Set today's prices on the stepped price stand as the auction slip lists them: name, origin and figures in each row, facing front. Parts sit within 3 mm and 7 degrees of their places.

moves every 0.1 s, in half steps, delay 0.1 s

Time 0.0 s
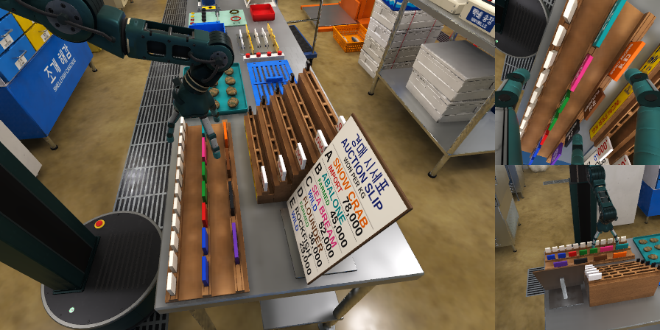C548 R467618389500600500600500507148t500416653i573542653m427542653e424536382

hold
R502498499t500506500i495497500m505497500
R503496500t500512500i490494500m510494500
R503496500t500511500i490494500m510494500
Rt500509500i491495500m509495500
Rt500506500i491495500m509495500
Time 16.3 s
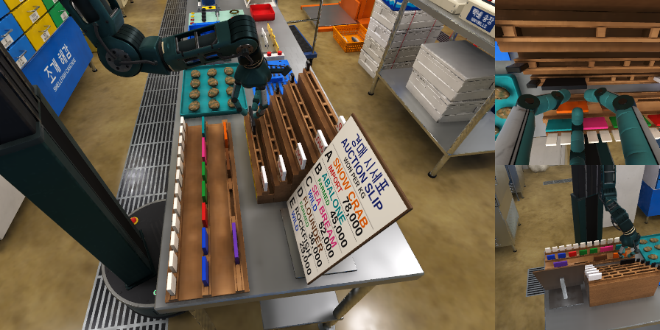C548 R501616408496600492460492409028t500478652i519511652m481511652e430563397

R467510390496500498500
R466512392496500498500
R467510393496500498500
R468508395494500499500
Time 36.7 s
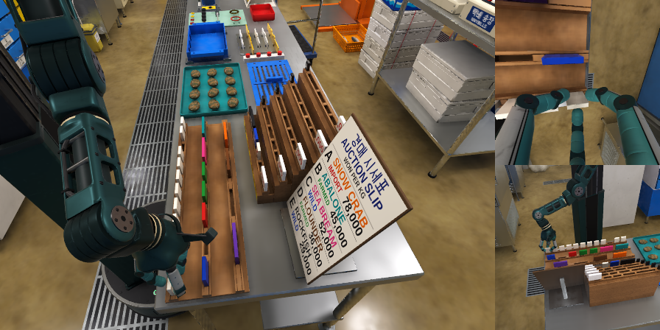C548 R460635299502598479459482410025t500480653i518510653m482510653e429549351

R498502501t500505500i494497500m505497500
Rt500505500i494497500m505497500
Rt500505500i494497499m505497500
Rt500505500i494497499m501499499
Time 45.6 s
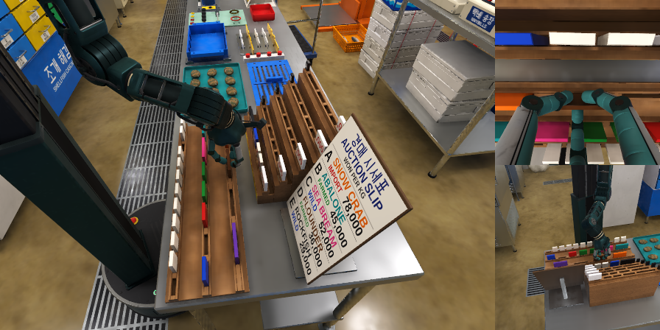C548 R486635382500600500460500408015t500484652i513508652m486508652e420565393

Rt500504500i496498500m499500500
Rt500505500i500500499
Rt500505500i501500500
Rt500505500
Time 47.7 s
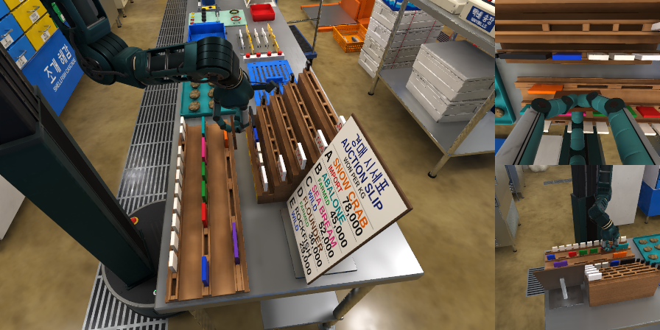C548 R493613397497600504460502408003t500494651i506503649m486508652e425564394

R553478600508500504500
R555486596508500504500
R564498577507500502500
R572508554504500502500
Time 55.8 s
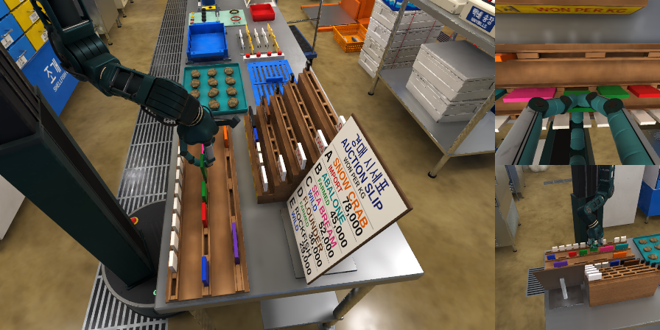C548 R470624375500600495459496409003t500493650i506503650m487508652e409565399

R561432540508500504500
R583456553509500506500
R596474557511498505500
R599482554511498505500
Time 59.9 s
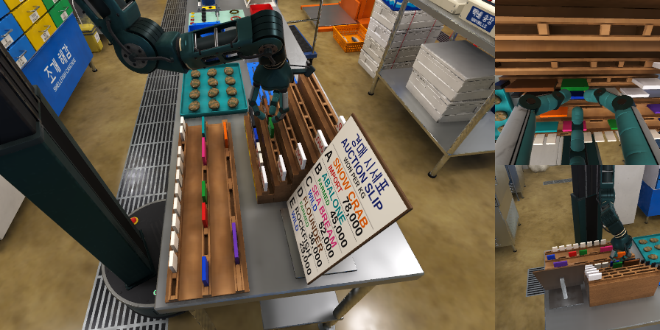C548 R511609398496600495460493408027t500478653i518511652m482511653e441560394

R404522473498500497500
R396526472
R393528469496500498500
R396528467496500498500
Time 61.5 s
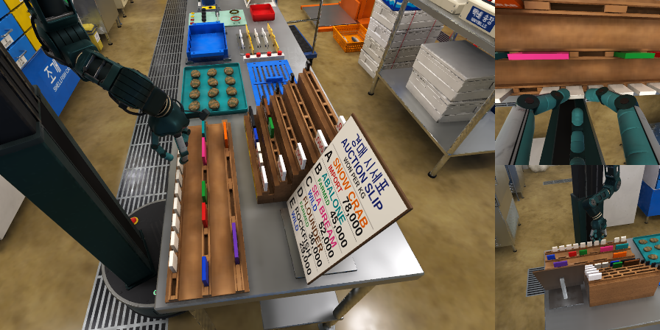C548 R451628380501599490460491409029t500478653i520511652m480511653e393562413

R500512503
R500528503
R501534504
R502532503t500504500i498499500m503498500
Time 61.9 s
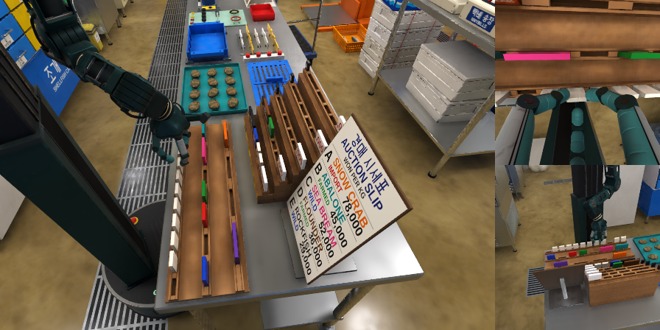C548 R450632381501599490460491409029t500478653i520511652m480511653e393563412

R501520502t500506500i496498500m505497500
R500510500
Rt500506500i496498500m505497500
Rt500506500i496498500m505497500
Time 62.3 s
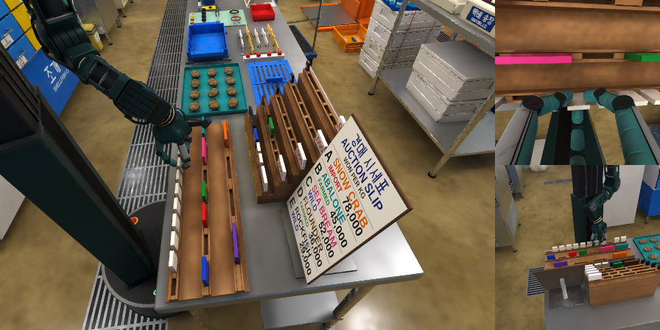C548 R451635381501599490460491409018t500484653i516509652m485509653e393563412

Rt500506500i496498500m505497500
Rt500501499i496498500m501499499
Rt500500499i496497500
Ri495497500
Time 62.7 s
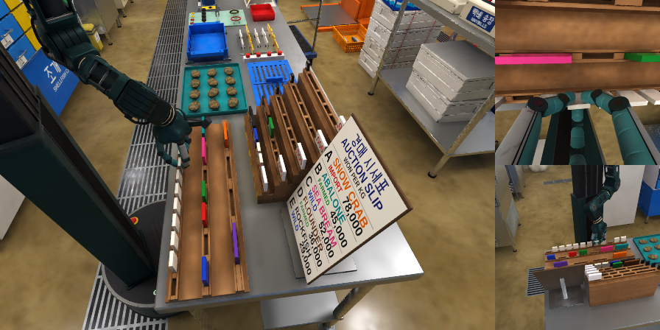C548 R451635381501599490460491409013t500487653i512507653m486508653e393563412

Ri495497500
Ri495497499
Rt500507497i491495495m510494495
R500498500t500514493i483490488m519489489
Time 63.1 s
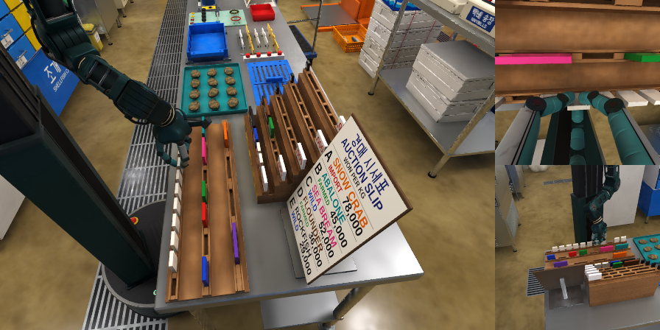C548 R451635381501599490460491409009t500488652i508505653m486508653e393563412

R500488500t500519490i477487482m526485483
R500478500t500515491i479488483
R500482500
Rm525486483
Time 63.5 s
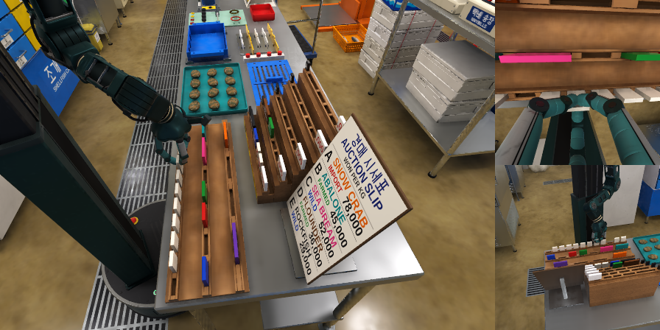C548 R451632381501599490460491409003t500493650i506503651m487508653e393562412

Ri481489485
hold
R500498500
R501480502
R507456502
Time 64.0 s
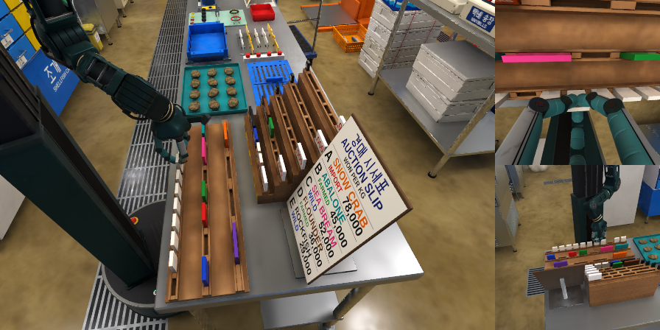C548 R451630381501599490460491409003t500493650i506503651m487508653e393562412

R523434501503500500500
R545422497505500504500
R573434499508500504500
R600458504508500504500
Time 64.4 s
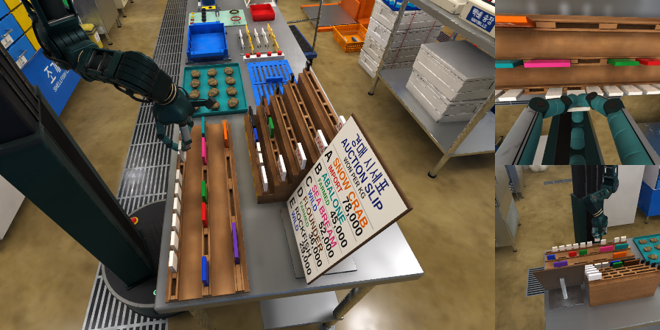C548 R460616381500600493460493409003t500493650i506503651m487508653e398564406

R609476507511500505500
R612484508511500505500
R613486509511500505500
R614486511510500503500
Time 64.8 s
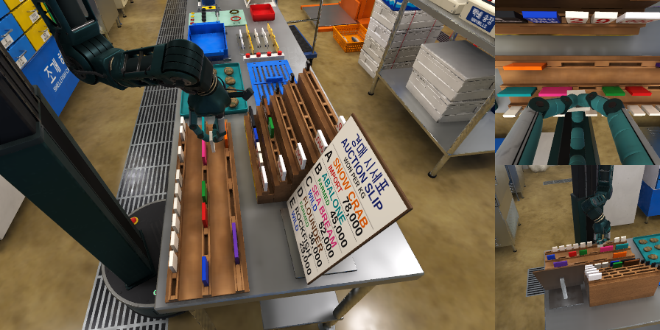C548 R483612383496600499460498408003t500493650i506503651m487508653e419565394

R614486506511500502500
R613490502511500502500
R611498503508500501500
R605506505506500501500
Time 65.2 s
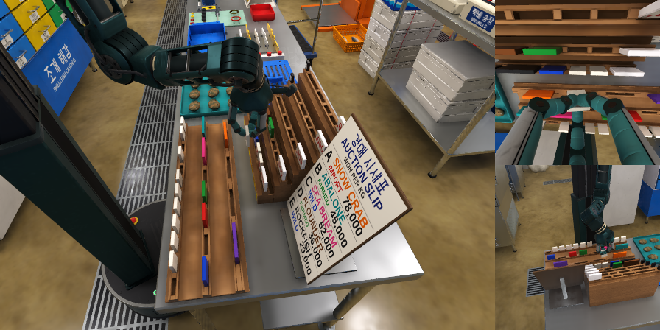C548 R506611384493600506460503408003t500493650i506503651m487508653e441559387

R584512506
R556514506502500499500
R528510504
hold
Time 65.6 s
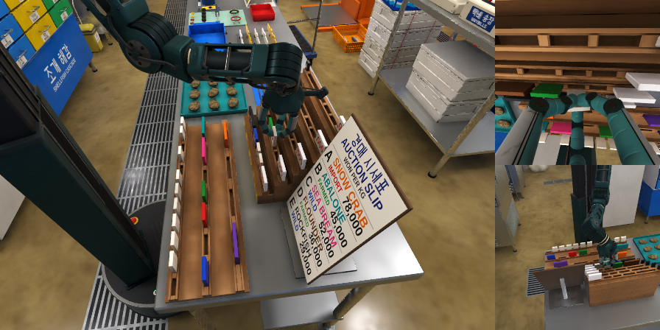C548 R520613385492599508460504408003t500493650i506503651m487508653e454552384

hold
hold
R497504502
R498508507500498497500
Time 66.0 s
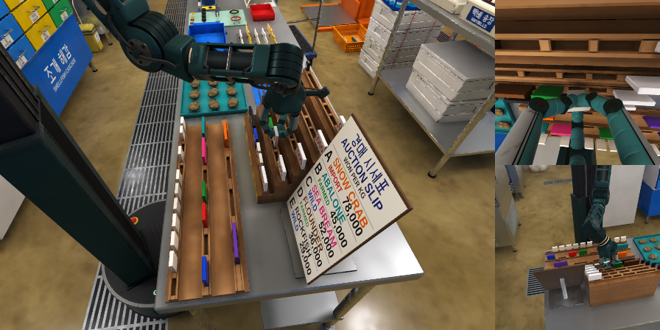C548 R519613385493599508460505408003t500493650i506503651m487508653e453553384

R498512504
R497512500
R499508491
R500504490498500501500
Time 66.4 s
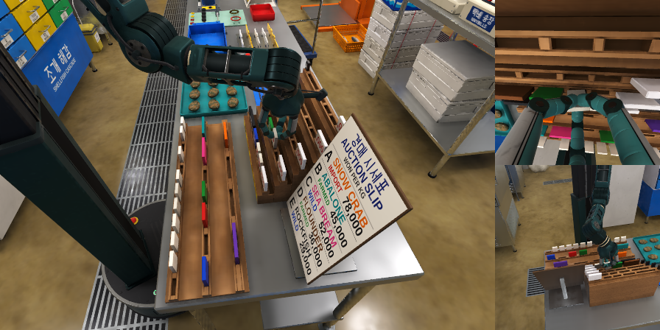C548 R519615386494599508461505408003t500493650i506503651m487508653e453553384

R500506497490500500500
R497510510482500499500
R496514515475500496500
R496516515473500497500
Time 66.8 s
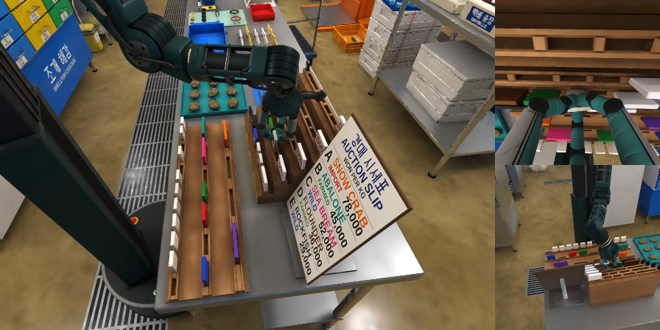C548 R519617386495600497461495408003t500493650i506503651m487508653e451555388

R497512510482500499500
hold
hold
hold
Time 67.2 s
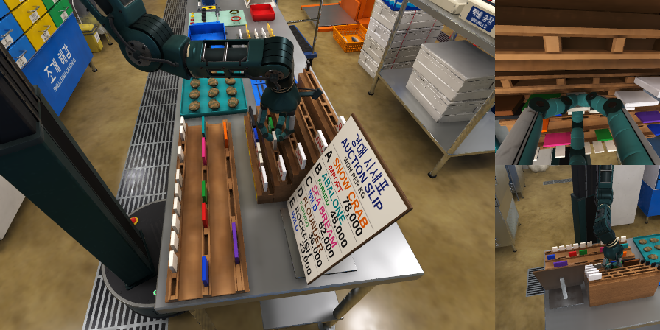C548 R519619387496599489461488409003t500493650i506503650m487508653e450556390

Rt500507495i487493490m519489488
Rt500496500i500500498m507496496
Rt500489503i509505502m498501500
Rt500488504i511506503m497502500
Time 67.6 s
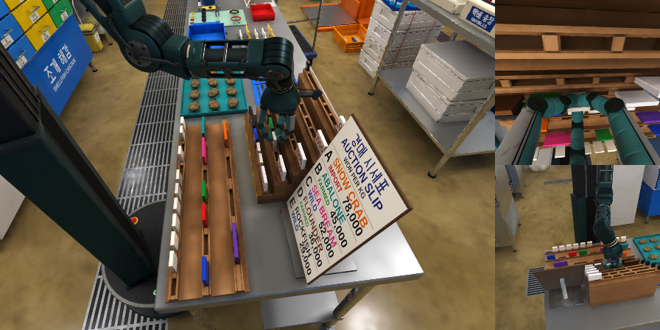C548 R519619387496599489461488409007t500489650i508504650m486508653e449556390

R500500500t500489503i512507503
Rt500495501
Rt500499500i502501500
R500496500t500501500i499499500
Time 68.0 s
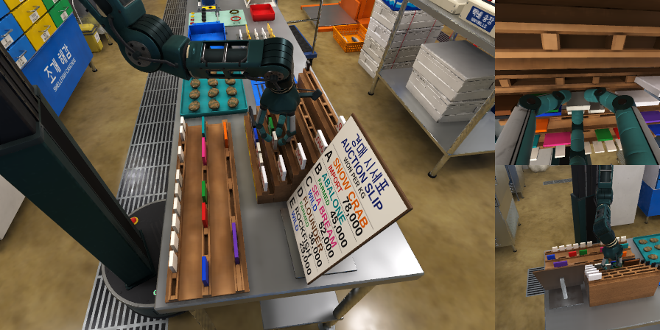C548 R518619387496599489461488409024t500480653i519511653m483510653e449556390

R500480500
R497460500
R491448494
R481450487t500498500i502501500m498501500
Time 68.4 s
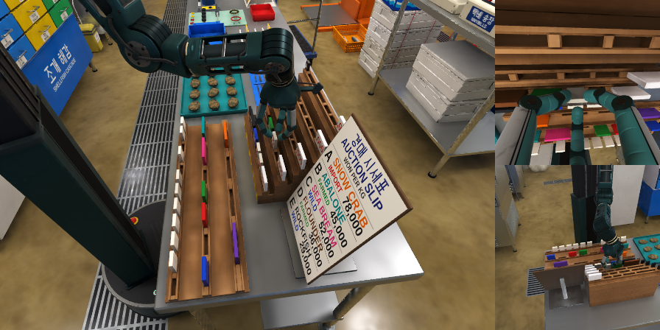C548 R518612387496599489461488409022t500481653i517510653m483510653e449556390

R460472472497500500500t500496500i503502500m497502500
R441496456496500498500
R424514444494500499500
R418520436494500499500
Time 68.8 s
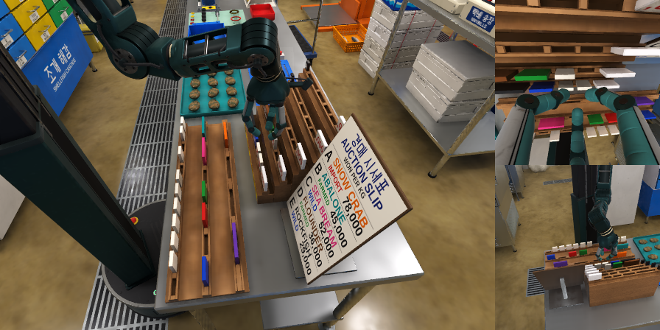C548 R507609378497599487461487409029t500477653i520511653m480511653e439560389

R418520431493500498500
R419520430493500498500
R418520428493502498500
R417522427492502499500
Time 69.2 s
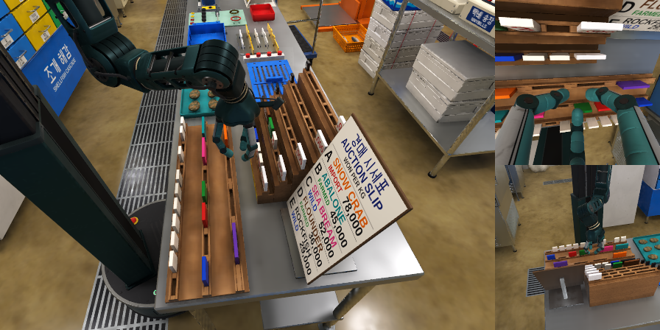C548 R490613364500599483460484410029t500477653i520511653m480511653e426564389

R416522425492500499500
R416522425492500499500
R415522428493500498500
R417522430493500498500
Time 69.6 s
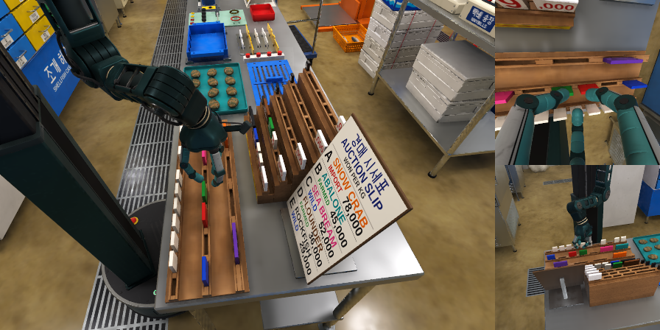C548 R472618348502598478459481411029t500477653i520511653m480511653e417565391

R421522432493500500500
R426526435493500500500
R446532453
R467536472
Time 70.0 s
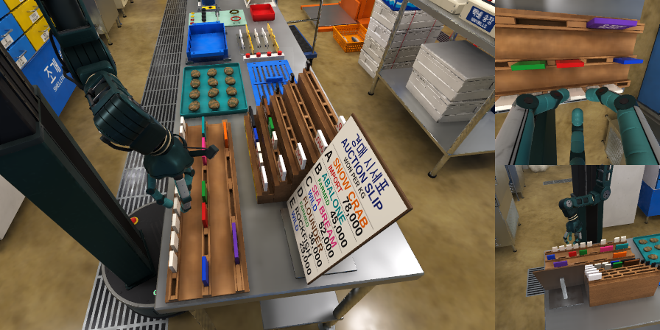C548 R457623336504597475459478411029t500477653i520511653m480511653e414565391

R486526488
R496510495
hold
hold
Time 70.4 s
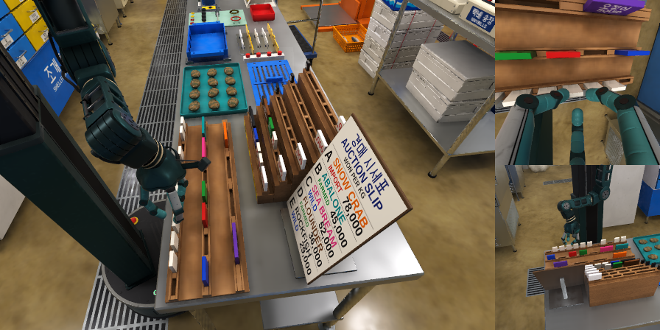C548 R455627334503597474459478411029t500477653i520511653m480511653e414565391

R501516502
R503532500
R503540500
R502536499t500503500i497498500m503498500
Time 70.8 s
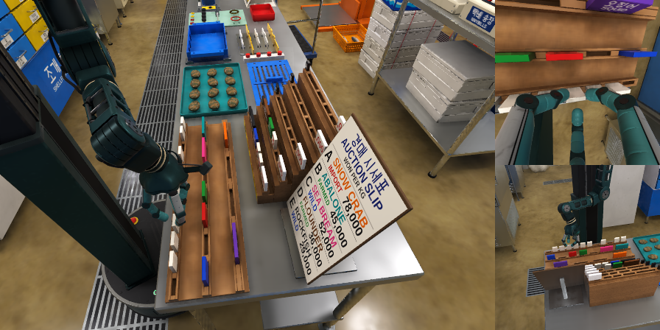C548 R456632334503597474459478411029t500477653i520511653m480511653e414565390

R502522499t500506500i495497500m505497500
R502510499
Rt500506500i495497500m505497500
Rt500506500i495497500m505497500
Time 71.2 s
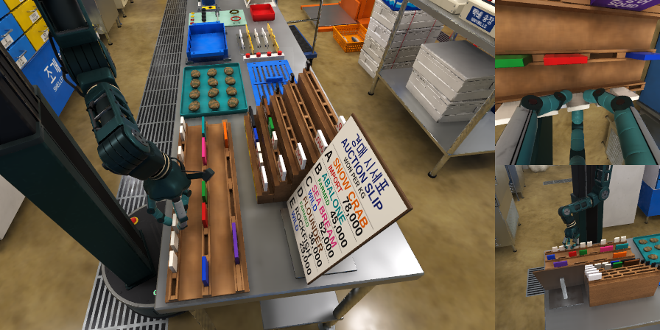C548 R456635334503597474459478411018t500483653i515509653m485509653e415565390

Rt500506500i495497500m505497500
Rt500506499i494497499m503498499
Rt500500499i494497499m501499499
Ri494496499
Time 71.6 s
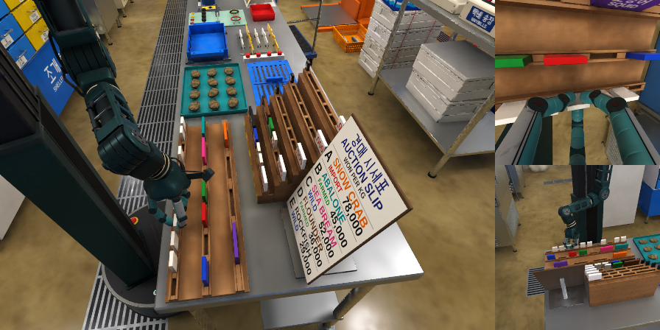C548 R456635334503597474459478411010t500488653i510506653m486508654e415565390

Ri494497499
Rt500501500i498499499m503498499
Rt500508497i490494493m512493494
R500498500t500515493i481489486m521488487
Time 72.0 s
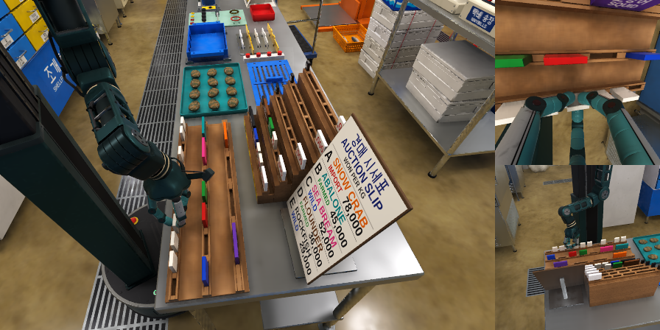C548 R456635334503597474459478411008t500489652i508505653m486508654e415565390

R500488500t500518489i476486481m527485481
R500478500t500515491i478487483m526485482
hold
R500494500t500513492
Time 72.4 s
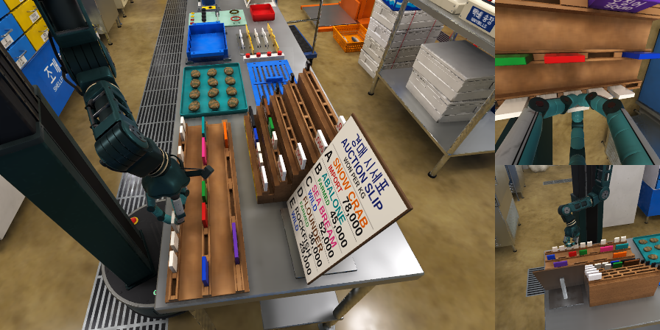C548 R456632334503597474459477411003t500493650i506503651m487508653e415565390

hold
hold
R500478500
R503454500
R514430509503500500500
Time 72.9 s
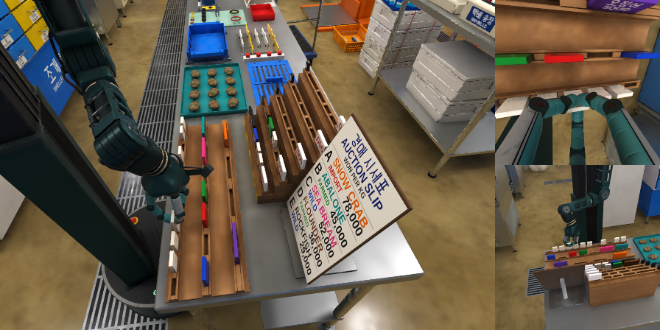C548 R456629334503597474459477411003t500493650i506503651m487508653e414565390

R531420522504500502500
R557432540505500504500
R576454556508500504500
R588474567510500503500
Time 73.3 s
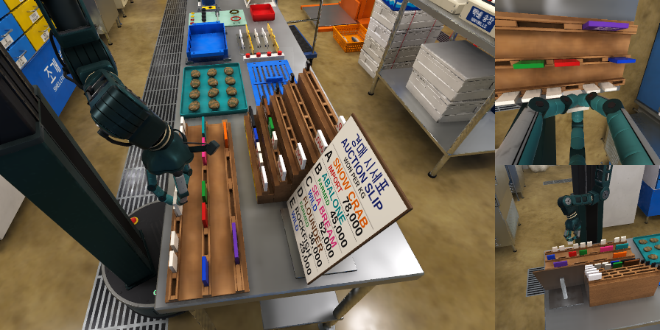C548 R464615340501597477460479411003t500493650i506503651m487508653e417565389

R591484567510500503500
R591490567510500503500
R590490566510500503500
R592494564510500503500
